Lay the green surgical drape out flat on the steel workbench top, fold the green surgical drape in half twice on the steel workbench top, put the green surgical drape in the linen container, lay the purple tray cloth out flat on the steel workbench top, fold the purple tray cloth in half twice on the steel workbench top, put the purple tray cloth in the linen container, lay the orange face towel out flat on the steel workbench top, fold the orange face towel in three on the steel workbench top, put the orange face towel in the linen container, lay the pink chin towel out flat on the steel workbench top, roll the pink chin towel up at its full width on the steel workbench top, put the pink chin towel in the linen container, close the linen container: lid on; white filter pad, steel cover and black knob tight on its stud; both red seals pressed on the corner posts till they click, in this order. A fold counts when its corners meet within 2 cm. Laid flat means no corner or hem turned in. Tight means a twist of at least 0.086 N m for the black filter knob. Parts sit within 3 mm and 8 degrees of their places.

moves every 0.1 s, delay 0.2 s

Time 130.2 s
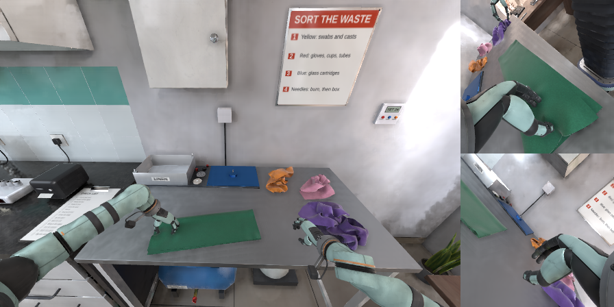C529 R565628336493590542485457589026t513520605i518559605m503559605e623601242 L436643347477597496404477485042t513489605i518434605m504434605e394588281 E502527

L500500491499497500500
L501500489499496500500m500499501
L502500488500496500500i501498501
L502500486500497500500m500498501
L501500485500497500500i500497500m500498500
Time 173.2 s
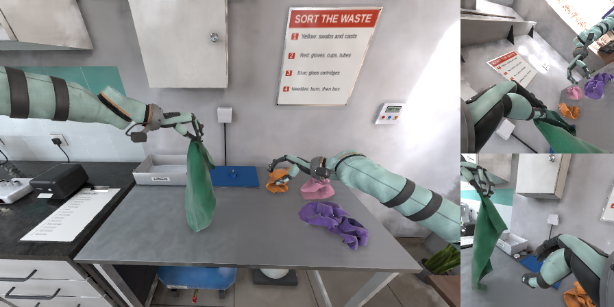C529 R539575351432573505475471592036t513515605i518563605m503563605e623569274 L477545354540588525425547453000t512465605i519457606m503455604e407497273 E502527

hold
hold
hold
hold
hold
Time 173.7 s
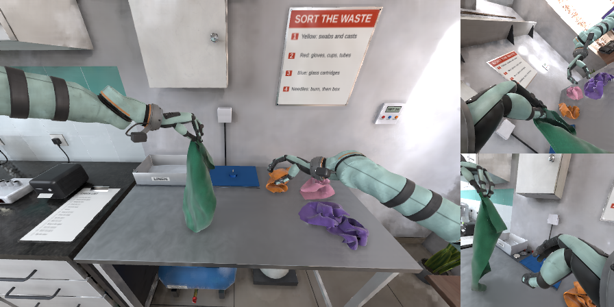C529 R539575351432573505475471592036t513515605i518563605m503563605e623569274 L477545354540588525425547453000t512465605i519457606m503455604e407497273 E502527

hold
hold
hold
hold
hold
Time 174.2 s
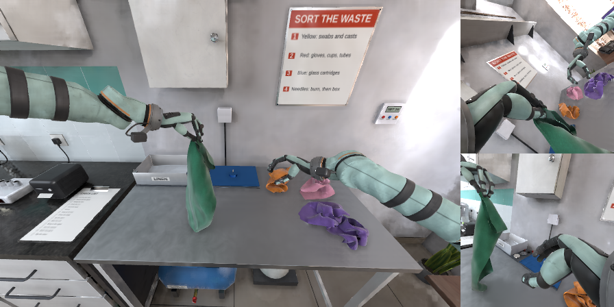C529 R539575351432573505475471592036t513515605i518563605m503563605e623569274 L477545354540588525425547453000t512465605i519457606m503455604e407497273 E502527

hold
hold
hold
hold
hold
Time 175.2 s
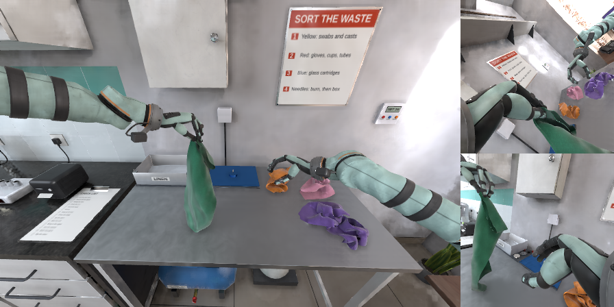C529 R539575351432573505475471592036t513515605i518563605m503563605e623569274 L477545354540588525426547453000t512465605i519457606m503455604e407497273 E502527

L500494497501484500500
L499494497500484500500
L499495498500484500500
L500495498500484501500
L499495498500484501500
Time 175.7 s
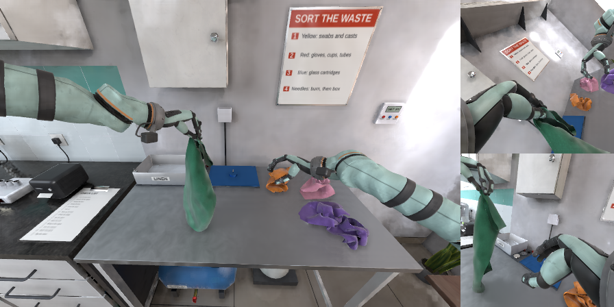C529 R539575351432573505475471592036t513515605i518563605m503563605e624568274 L477543354533588535441548435000t512465605i519457606m503454604e409492267 E502527

L499494498500484500500e516488493
L499494498500484500500e516490495
L499495498500483501500e516491497
L499495498501483501500e516492498
L499495498501484500500e516493499
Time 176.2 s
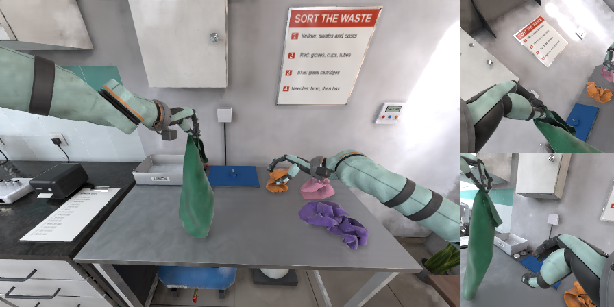C529 R539575351432573504475471592036t513515605i518563605m503563605e623569274 L476541353521588543463547420000t512465605i519457606m503454604e417485263 E502527

L500495499500484500500e516495501
L500494499500484501500e517495502
L499495498500484501500e517496502
L499495498500484500500e516497503
L499496498500488500500e513498504
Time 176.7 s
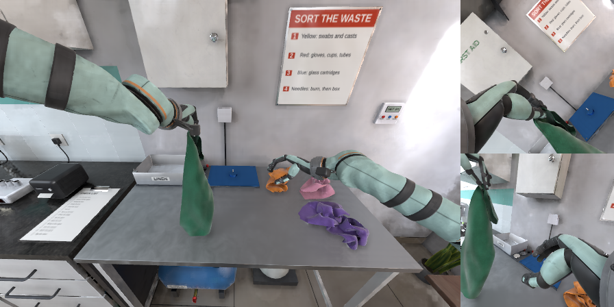C529 R539575351432573505475471592036t513515605i518563605m503563605e623569274 L476539353506588547490547413000t512465605i519458606m503454604e425482262 E502527

L499496499501492500500e509499504
L499498499
L499499498500499500500
hold
R499498499 L499498499
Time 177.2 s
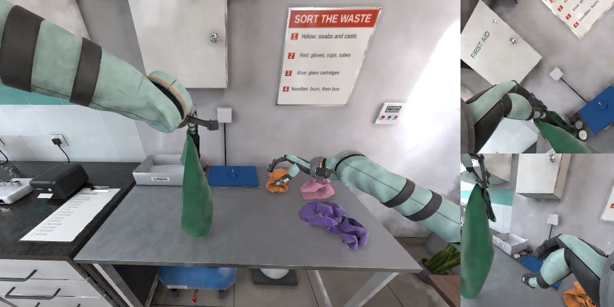C529 R539575351432573505475471592036t513515605i518563605m503563605e623569274 L475538353496588548507548412000t511465605i519458606m503454604e430481263 E502527

hold
hold
hold
hold
hold
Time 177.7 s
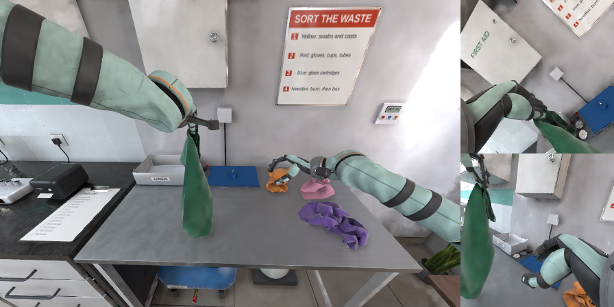C529 R539575351432573505475471592036t513515605i518563605m503563605e623569275 L475538353496588547507548412000t511465605i519458606m503454604e430481263 E502527

hold
hold
hold
hold
hold
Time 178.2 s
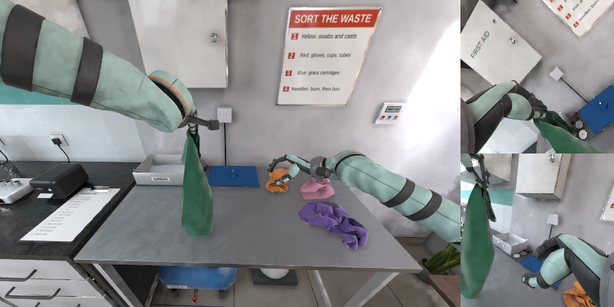C529 R539575351432573505475471592036t513515605i518563605m503563605e623569275 L475538353496588547507548412000t511465605i519458606m503454604e430481263 E502527

hold
hold
hold
hold
hold
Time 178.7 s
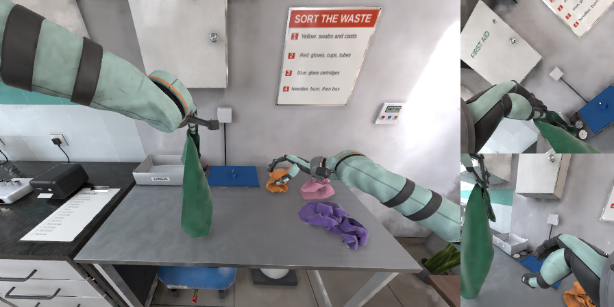C529 R539575351432573505475471592036t513515605i518563605m503563605e623569274 L475538353496588547507548412000t511465605i519458606m503454604e430481263 E502527

hold
hold
hold
hold
hold
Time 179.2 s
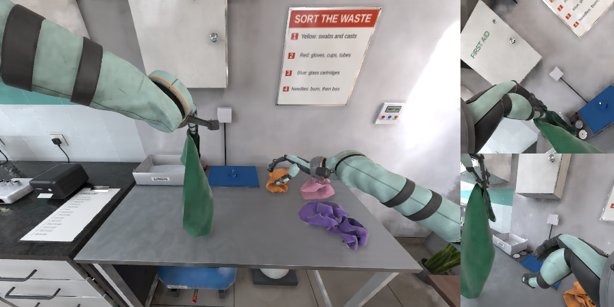C529 R539575351432573505475471592036t513515605i518563605m503563605e623569274 L475538353496588547507548412000t511465605i519458606m503454604e430481263 E502527

hold
hold
hold
hold
hold
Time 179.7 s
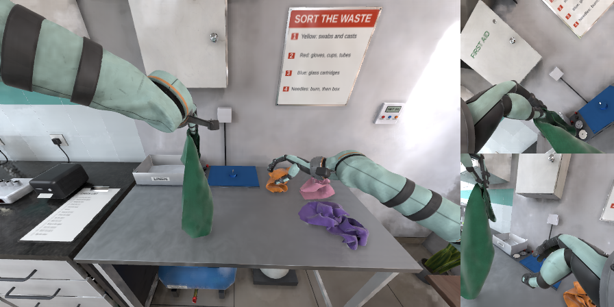C529 R539575351432573505475471592036t513515605i518563605m503563605e623569274 L475538353496588547507548412000t511465605i519458606m503454604e430481263 E502527

hold
hold
hold
hold
R490494501500501501500
R480488503499501503500
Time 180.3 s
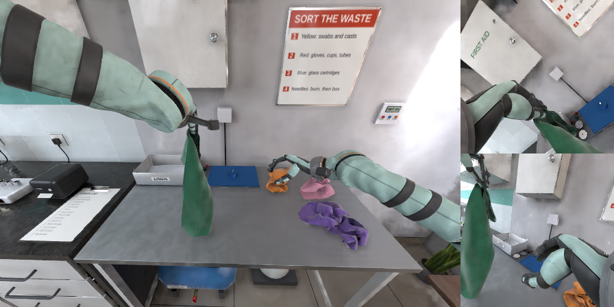C529 R539575351432573505475471592036t513515605i518563605m503563605e623569274 L475538353496588547507548412000t511465605i519458606m503454604e430481263 E502527

R468482506499502506500
R459477509499504508500
R456477510498505508500
R456479509498504508500i500501500m500501500
R458481509498504508500
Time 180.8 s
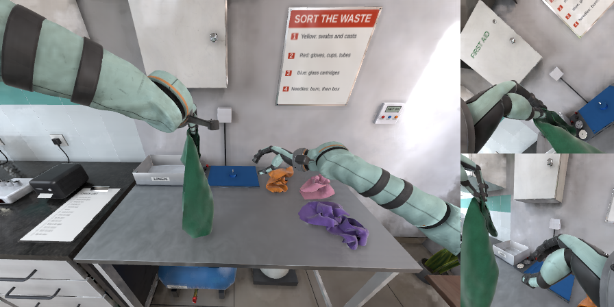C529 R523567355425566506482471594036t513515605i518563605m503563605e616568283 L475538353496588547507548412000t511465605i519458606m503454604e430481263 E502527

R461484508498505509500
R464487507499505509500
R466489506499505509500t500499500
R468491505498505509500
R471493504498504508500
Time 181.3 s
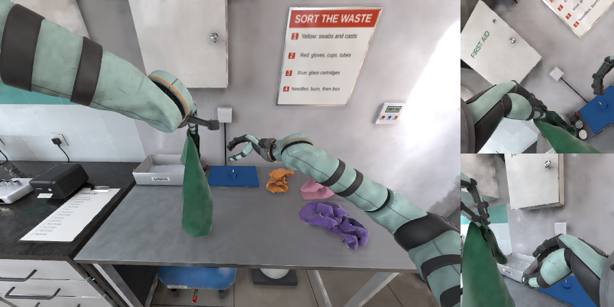C529 R502559360416554509493473596037t513515605i518564605m503564605e599571296 L475538353496588547507548412000t511465605i519458606m503454604e431481263 E502527

R474496503499503506500
R476499503500503505500
R477501502
R479503502
R481505502
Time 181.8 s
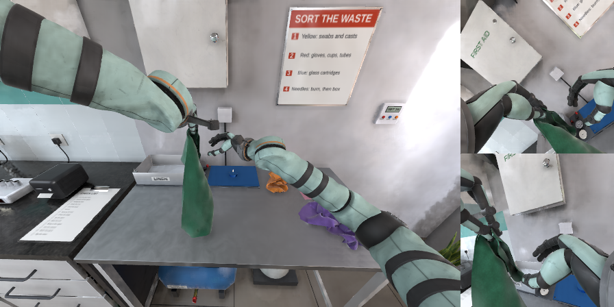C529 R487557363411544513502476597038t513514605i518564605m503564605e584576301 L476538353496588547507548412000t511465605i519458606m503454604e431481263 E502527

R482507502
R484509501
R487510501
R491509500
R494507498
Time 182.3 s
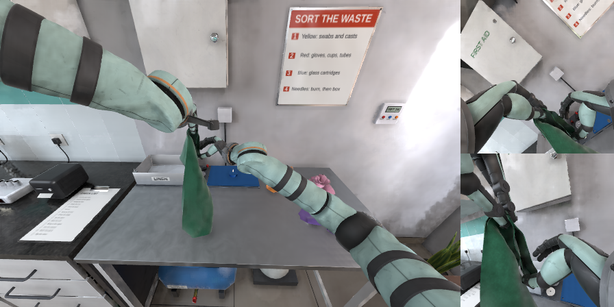C529 R477562364411544513503475597038t513514605i518564605m503564605e574579303 L476538353496588547507548412000t511465605i519458606m503454604e431481263 E502527

hold
hold
hold
hold
hold
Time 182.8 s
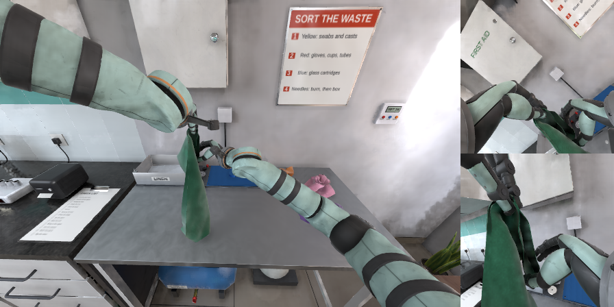C529 R474564364411544514503475597038t513514605i518564605m503564605e571581302 L476538353496588548507548412000t511465605i519458606m503454604e431481263 E502527

hold
hold
hold
hold
hold
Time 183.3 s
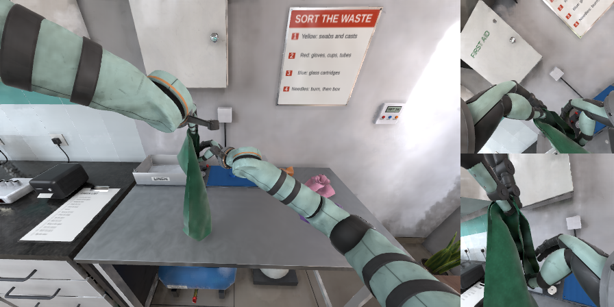C529 R474564364411544514503475597038t513514605i518564605m503564605e572581302 L476538353496588547507548412000t511465605i519458606m503454604e431481263 E502527

hold
hold
hold
hold
hold
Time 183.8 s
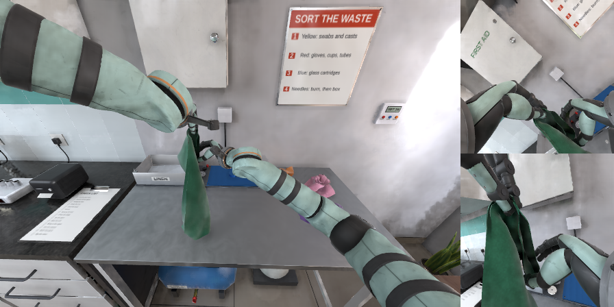C529 R474564364411544514503475597038t513514605i518564605m503564605e572581302 L476538353496588547507548412000t511465605i519458606m503454604e431481263 E502527

hold
hold
hold
hold
hold
hold
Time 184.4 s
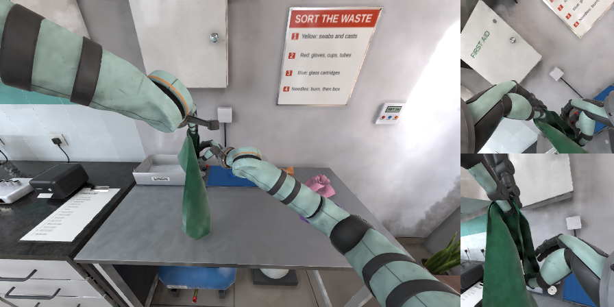C529 R474564364411544514503475597038t513514605i518564605m503564605e572581302 L476538353496588547507548412000t511465605i519458606m503454604e431481263 E502527

hold
hold
hold
hold
hold
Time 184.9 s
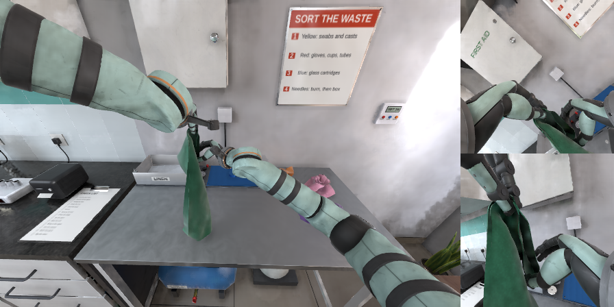C529 R474564364411544514503475597038t513514605i518564605m503564605e572581302 L476538353496588547507548412000t511465605i519458606m503454604e431481263 E502527

hold
hold
hold
hold
hold
hold
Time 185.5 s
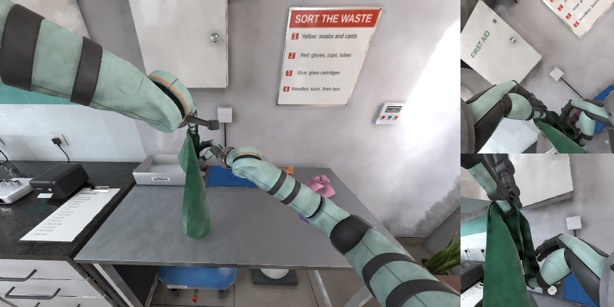C529 R474564364411544514503475597038t513514605i518564605m503564605e572581302 L476538353496588547507548412000t511465605i519458606m503454604e431481263 E502527

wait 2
Rt500502500i500498500m500498500
Rt500505500i500497500
Rt500502500i500498500
Rt500507499i500496499m500498499
Rt500503500i500497500m500497500
